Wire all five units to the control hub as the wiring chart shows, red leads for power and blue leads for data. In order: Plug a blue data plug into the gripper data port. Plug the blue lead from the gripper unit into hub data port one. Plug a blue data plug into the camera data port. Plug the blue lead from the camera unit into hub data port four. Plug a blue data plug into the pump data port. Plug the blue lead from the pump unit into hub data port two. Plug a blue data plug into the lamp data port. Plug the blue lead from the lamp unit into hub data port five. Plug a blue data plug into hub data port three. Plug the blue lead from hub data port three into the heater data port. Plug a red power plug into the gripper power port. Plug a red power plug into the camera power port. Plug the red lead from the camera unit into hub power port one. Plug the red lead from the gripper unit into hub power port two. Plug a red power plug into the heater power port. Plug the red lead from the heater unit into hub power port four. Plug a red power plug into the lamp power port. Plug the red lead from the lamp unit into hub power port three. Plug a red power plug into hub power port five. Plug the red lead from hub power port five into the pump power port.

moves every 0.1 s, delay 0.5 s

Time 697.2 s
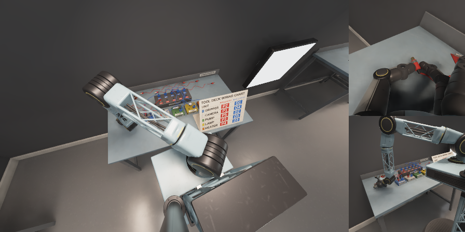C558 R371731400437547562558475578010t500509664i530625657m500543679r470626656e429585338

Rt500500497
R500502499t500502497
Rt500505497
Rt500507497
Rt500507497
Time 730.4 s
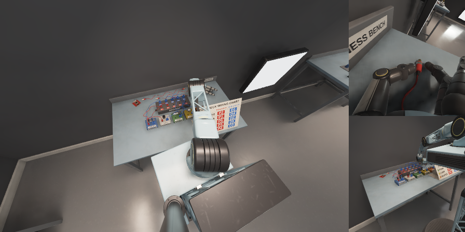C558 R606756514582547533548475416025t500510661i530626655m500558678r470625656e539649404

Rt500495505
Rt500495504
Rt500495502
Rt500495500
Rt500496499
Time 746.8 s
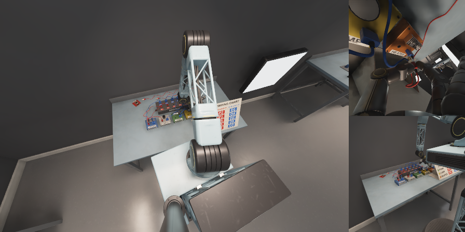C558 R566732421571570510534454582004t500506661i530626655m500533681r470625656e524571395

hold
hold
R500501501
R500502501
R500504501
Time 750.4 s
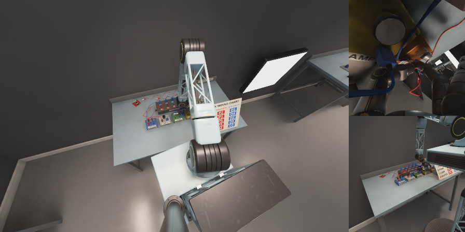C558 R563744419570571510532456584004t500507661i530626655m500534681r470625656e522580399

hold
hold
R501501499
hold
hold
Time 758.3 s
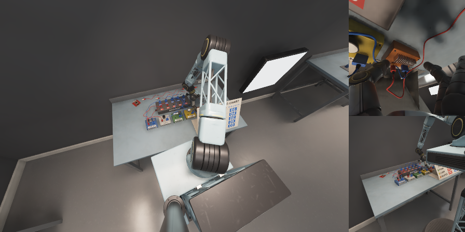C558 R565738437550585483559481578089t500443676i530625657m500555678r470622659e550578397

R502500495
R502500494
R502500494
R502500494
R502500494
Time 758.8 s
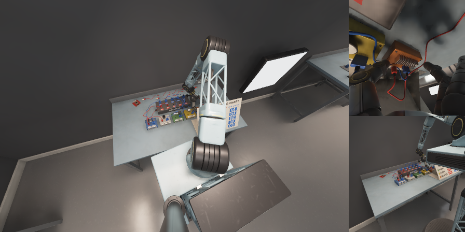C558 R565740435550585483559481579089t500443676i530625657m500555678r470622659e550579398

R502500494
R502499494
R502499494
R502499494
R501499494
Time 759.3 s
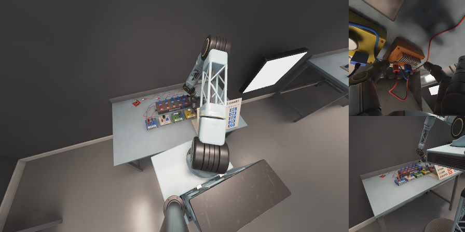C558 R566740432550585483559481578089t500443676i530625657m500555678r470622659e551577397

R501499495
R501499496
R501499497
hold
hold
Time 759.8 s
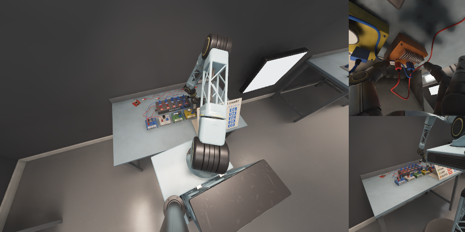C558 R568740429550585483559481579089t500443676i530625657m500555678r470622659e551576397

hold
R500498500
R500496500
R500493500
R500492500
R500491500
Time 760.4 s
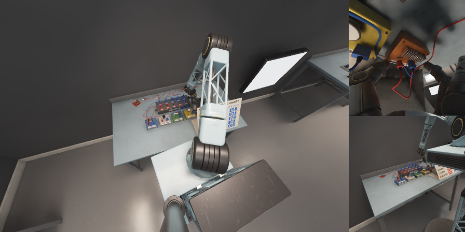C558 R568740428550585483559481578089t500443676i530625657m500555678r470622659e551575396

R500491500
R500494500
hold
R500500500
hold
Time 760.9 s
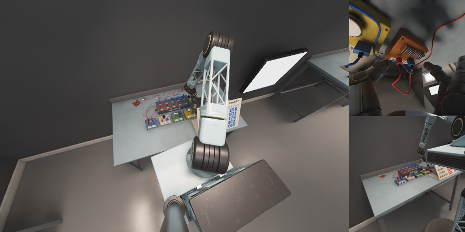C558 R568737428550585483559481579089t500443676i530625657m500555678r470622659e552573395

Rt500501500m500498500r500502498
R499498500t500505500m500495500
R499496500t500508500m500492500
R498495500t500511500m500489500r500503497
R498495500t500511500m500488500
R499497499498500501500t500511500m500488500
R500499497496500503500t500512500m500488500
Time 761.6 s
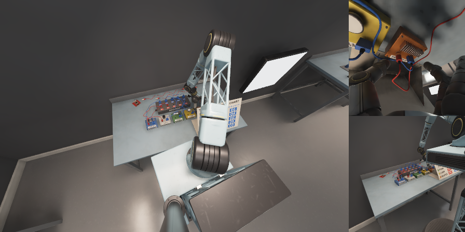C558 R568734428550585483559481578089t500443676i530625657m500555678r470622659e552571394

R501500496495500504500t500512500m500488500
R500501496495500504500t500512500m500488500
R499502496495501503500t500512500m500488500
R500502496495501503500t500512500m500494500
R500502496496500504500t500506500m500494500
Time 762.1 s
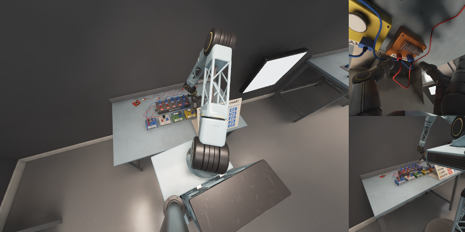C558 R567732428550585483559482579066t500454676i530625657m500543678r470621660e553569394

R501501496496500503500m500499500
R501501497497500502500t500506498i500498502m500489497r500503498
R499501498498500502500t500503500i500500499m500498500r500504496
Rt500506498i500498501m500492497r500502498
Rt500500501i500501499m500503501r500503498
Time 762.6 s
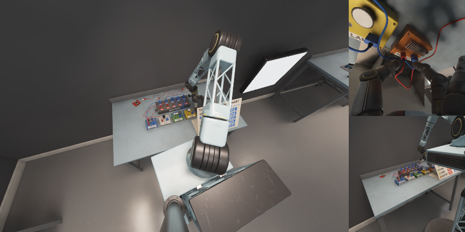C558 R567733425544586474560493579029t500472676i530625657m500524678r470621661e559572393

Rt500499500
hold
hold
R500501500t500504500m500497500
R500503500499500500500m500496500
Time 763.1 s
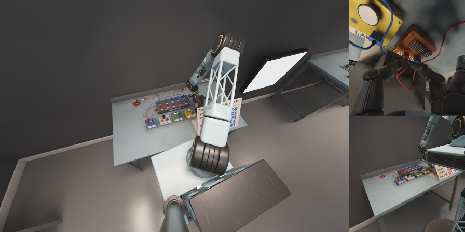C558 R567734424540587470560499580017t500478676i530623658m500518677r470623658e563573393

R499504500m500496500
R499505500t500501500m500499500
R499504500t500507497i500497503m500489496r500499501
R500504500t500501500i500500499m500499500r500501499
R500504500t500503499i500499500m500495498
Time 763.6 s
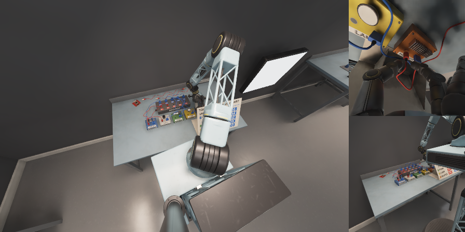C558 R567734424540587470560500580017t500479676i530625657m500519678r470624658e563573393

R500503500t500510496i500497503m500487494r500498502
R500502500t500517493i500495504m500476488r500493506
R500502499i500493505r500490508
R499503499t500514494i500492506m500480490r500490508
Rt500512495i500492506m500481491r500492506
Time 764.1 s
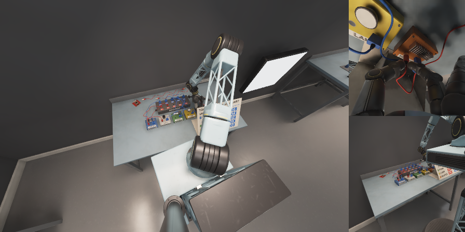C558 R567736424540586469560500580005t500484675i530623659m500512676r470623658e563575394

R500504499t500511495i500492505m500482492r500494504
R500504499t500511496i500493505m500483493
R500504499t500510496i500495503m500484493
R499505499i500495503r500496502
R499506499t500509496i500499500m500485494r500495503
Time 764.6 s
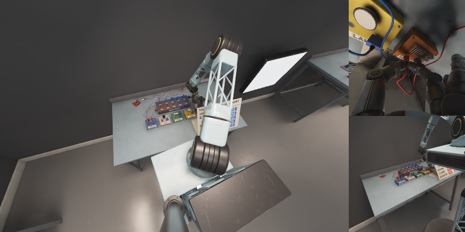C558 R566737424540586469560500580001t500486674i530613666m500510675r470613667e563576395

R500506499i500498501m500486494r500495503e497503502
R500506499t500509497i500498501r500495503
Ri500496502
hold
hold
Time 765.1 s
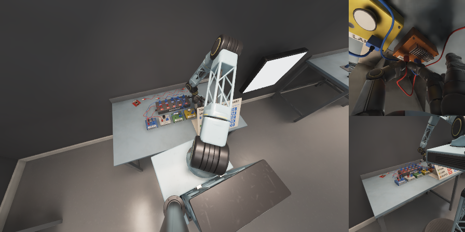C558 R566738424540586469560500580001t500486674i530604672m500511676r470607670e563577395

Rt500508497i500497501m500487495
R500505499
Ri500497501m500488495
R500505499i500497501
R500506499t500506497m500490496
Rt500504499i500499500m500493498r500500499
R500507500t500501500i500506497m500497500r500503498
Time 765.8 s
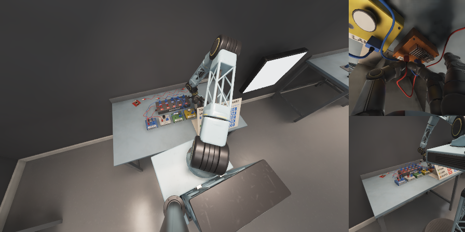C558 R566738424540586469560500580001t500486674i530600674m500511676r470601674e562577395

Ri500511495r500505496
Ri500513493r500508495
Ri500511494r500508495
R500506499i500507495r500507496
Rt500501500i500506496m500499500r500506496
R500505499t500497500i500508494m500503501r500508494
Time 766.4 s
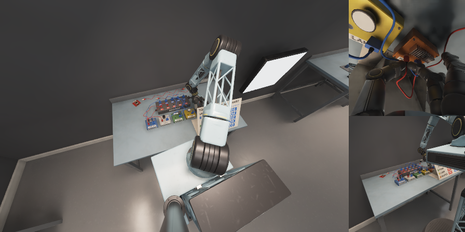C558 R566739424541586469560500580002t500485674i530596676m500511675r470601674e562577396

R500504499t500493501i500511491m500509502r500512491
R500502500t500491502i500511491m500510503r500511491
R500499500t500491502m500510502r500508494
R500497500t500493502i500504497m500505501
R499493500t500494501i500502499m500502500
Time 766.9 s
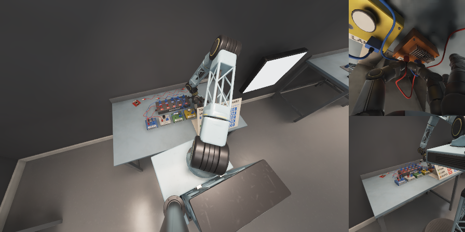C558 R566739424540586469560500580002t500485674i530610668m500511676r470610668e562577396

R497489501
R495483503t500498500
R494477505t500501500
R493472506t500503499
R493469505
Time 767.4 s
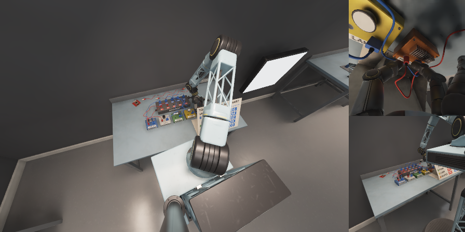C558 R566739424540586469560500580020t500477676i530623658m500521678r470624657e562577395

R493468505e496478490
R493470505t500501500
R494474504
R496480503
R498488502
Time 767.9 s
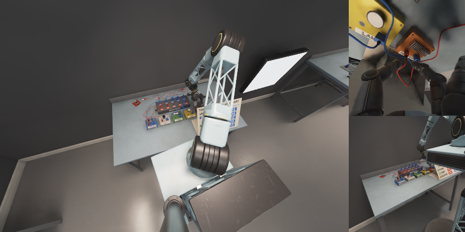C558 R564729426540586470560500580024t500474676i530625657m500522678r470625657e562570392

R499495501
hold
R500500500
hold
hold
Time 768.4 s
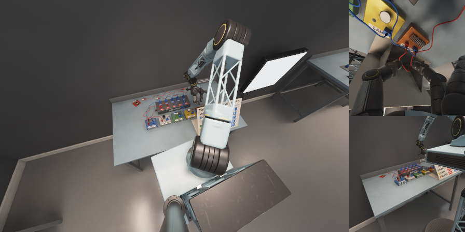C558 R560714428540586470560500580023t500476676i530625657m500522678r470625657e560560387

R501501502501500500500
R502503505502500500500
R504504507504500501500
R505506510505499501500
R507507514507499501500e500500500
R508509518508498502500
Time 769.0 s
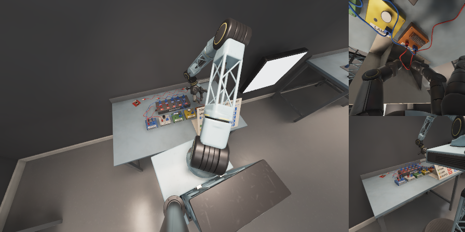C558 R560713428540586470560500580023t500476676i530625657m500522678r470625657e560560387

R510509520509498502500
R512510522510498502500e501500500
R511510524511497503500
R509510527512497504500
R511509528513496504500
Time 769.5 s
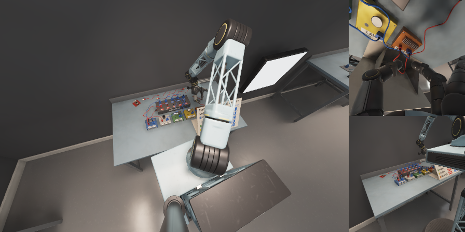C558 R563716434539589478560494580023t500476676i530625657m500522678r470625657e561560387

R511509529514496505500e502500499
R509508529514495505500
R508506529513495506500
R507505528513494507500
R507504527513494507500e503500500
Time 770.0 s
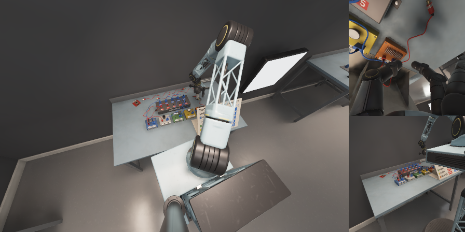C558 R569721448535594496557482580023t500476676i530625657m500522678r470625657e563561387

R504503525513493508500
R501502523512492509500
R501501519511492510500
R500499517510492510500
R497498514509492510500
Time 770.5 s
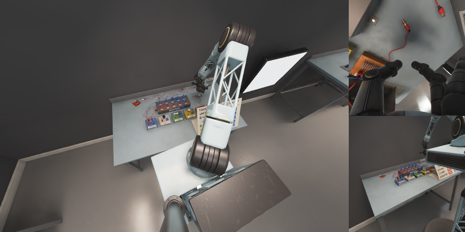C558 R573725464524595521552469580023t500476676i530625657m500522678r470625657e566563387

R495497511507492510500
R495496507506492510500e505502499
R497496504505492510500e501502500
R493496501504492510500e502502500
R493497498503492510500e506503500
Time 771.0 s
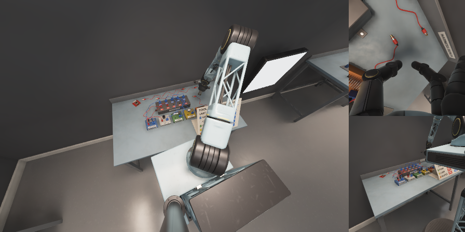C558 R573726474507592539547462580023t500476676i530625657m500522678r470625657e569564387

R496497495502493510500e506503500
R495496493502493509500
R494496492501494508500e506502499
R495496491500494508500
R496497492500494507500e502503501
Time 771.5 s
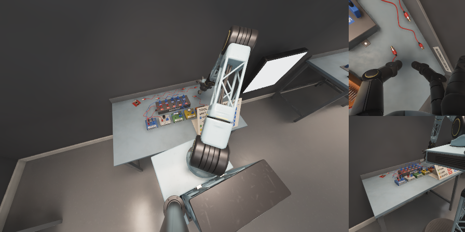C558 R570724478485587548541462583023t500476676i530625657m500522678r470625657e570564387

R497498492499495506500
R497498493499497505500
R497498494499497504500
R498498495500498503500
R499499497500499502500
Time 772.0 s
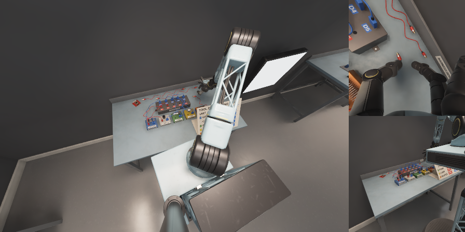C558 R566722474465581546536466587023t500476676i530625657m500522678r470625657e573565386

R500499498500499501500e497501501
R500500499
hold
R500500500
Rt500501500i500502498m500503500r500501498
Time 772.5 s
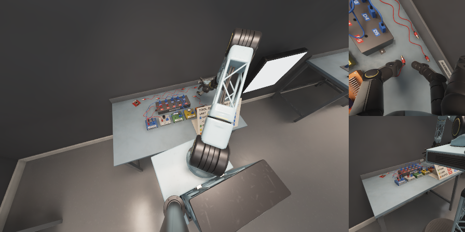C558 R564721471457579544534469589023t500476676i530625657m500522678r470625657e574566386

Rt500522494m500511501
Rt500525489m500513501r500502498
Rt500525489i500502498m500513501
Rt500521489m500513501
Rm500513500
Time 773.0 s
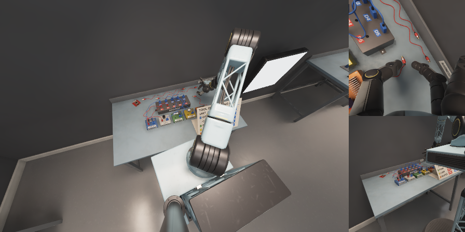C558 R564720470456579543533469589023t500476676i530625657m500522678r470625657e574566386

Rm500512499
Rm500512499
Rm500510499
hold
hold
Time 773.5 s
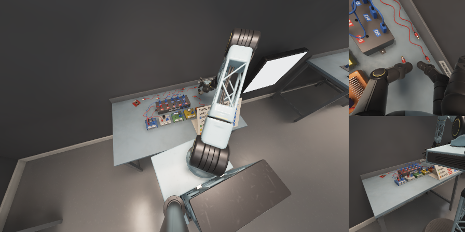C558 R564720470456579543533469589011t500505664i530625657m500539679r470627655e574566386

hold
hold
R500503500500499502500
R499507500500497505500
R499513501501495507500
R499516501501494509500
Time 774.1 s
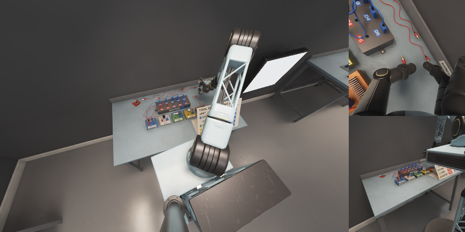C558 R564720470456579543533469589021t500510661i530625657m500554678r470627655e574566386

R498518501502493511500
R497519501502493512500
R497521501502493512500
R496521501502493512500
R497521500502493512500
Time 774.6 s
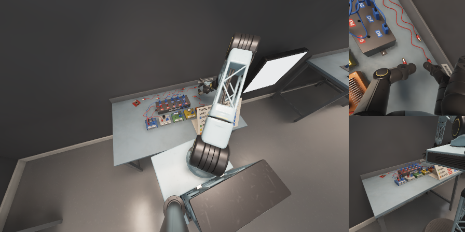C558 R564724471448575541531471591021t500511661i530625657m500554678r470627655e577571388

R498522501501493511500
R498525501501494510500
R498527501501495509500
R498524500501496507500
R498517500501498505500
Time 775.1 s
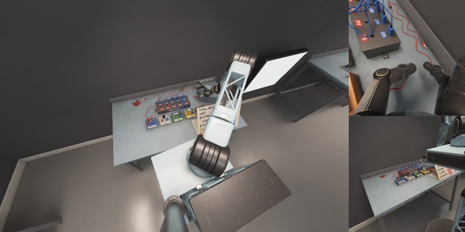C558 R562733471430562536524474593021t500511661i530625657m500554678r470627655e587591391

R499509500
R500503500
hold
R500500499500500500500
hold
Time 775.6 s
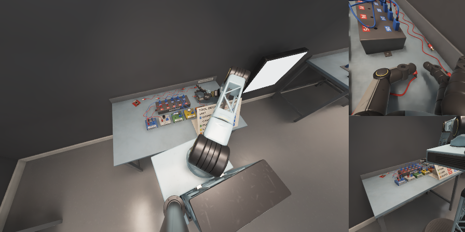C558 R560747471417548527518476596021t500511661i530625657m500554678r470627655e592616392

R500500500
hold
R499502501
R500504501
R500506502
R500507502
R499508503501499500500e495510502
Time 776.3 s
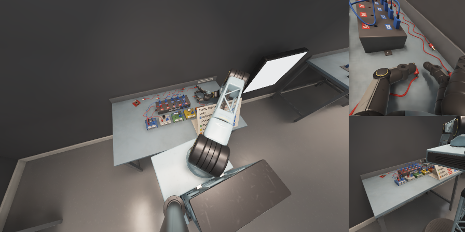C558 R560748471416547527518476595021t500511661i530625657m500554678r470627655e593620392

R499509503
R499510502
R500508502
R500507501
R499505501
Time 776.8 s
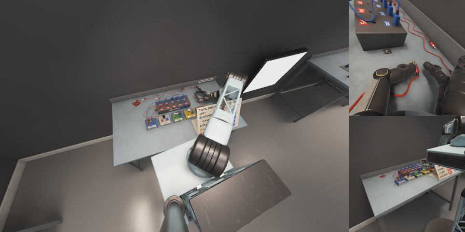C558 R560751472416547527518476595021t500511661i530625657m500554678r470627655e593623392

hold
hold
R500500500
hold
hold
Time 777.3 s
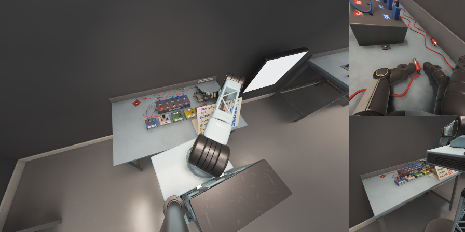C558 R560754473416547527517475595021t500511661i530625657m500554678r470627655e592628393

R500500500
R500501499
R500502499
hold
Rt500499501
Rt500497503
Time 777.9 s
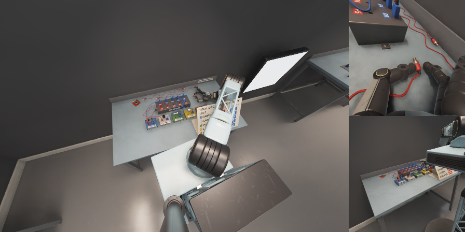C558 R560755473416547527517475595021t500511661i530625657m500554678r470627655e592628393

Rt500495505
Rt500493507
Rt500492507
R499502500t500491507
R498502500t500491506
Rt500492505
R498503500t500493504
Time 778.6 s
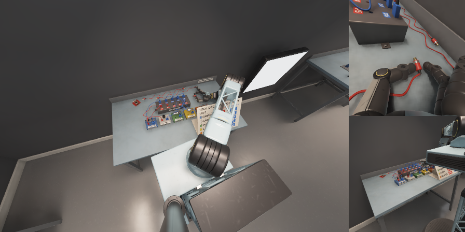C558 R560755473416547527517475595021t500510662i530625657m500554678r470627655e592629393

R498503500t500494502
Rt500496501
Rt500497500
Rt500499499
R499502499t500501500
R499501499t500502500
R500500500t500503501
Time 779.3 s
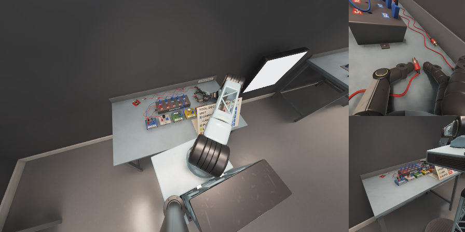C558 R560754474416547527517475595025t500507665i530625657m500554678r470627655e592628393

R500499500t500503502
R499498500t500502503
Rt500501501
Rt500500498
R500501500t500500496
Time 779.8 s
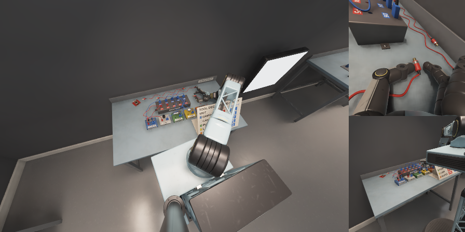C558 R560755474416547527517475595023t500508663i530625657m500554678r470627655e592628393

hold
R500502500
Rt500500499
Rt500500499
hold
